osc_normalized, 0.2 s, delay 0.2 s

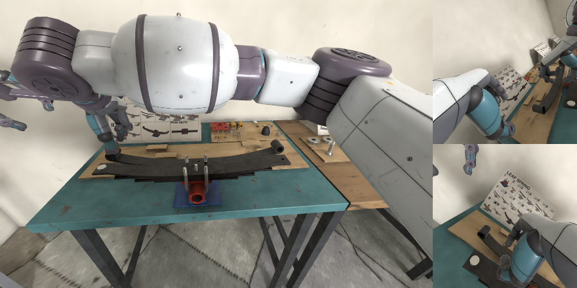R 676 228 163, 7 0 -100, 99 8 7, 10, tips 24 36 133, 26 80 136, 9 54 93. L 735 465 235, 22 -40 -89, -70 57 -43, 56, tips 21 -19 153, 30 -96 155, 6 -96 155. Base. Head -4 31. Camera 268 -6 400, 85 -6 -52, -7 -100 0

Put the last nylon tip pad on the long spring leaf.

[0.134, -0.229, 0.034, -0.001, -0.003, 0.079, 0.83, 0.000, 0.000, 0.000, 0.000, 0.000, 0.000, 0.000, 0.000, 0.000, 0.000, 0.000, 0.000, 0.000, 0.000, 0.000, 0.05, 0.000, 0.000, 0.000, 0.000, 0.000, 0.000, 0.000, 0.000, 0.000, 0.000, 0.000, 0.000, 0.000, 0.000]
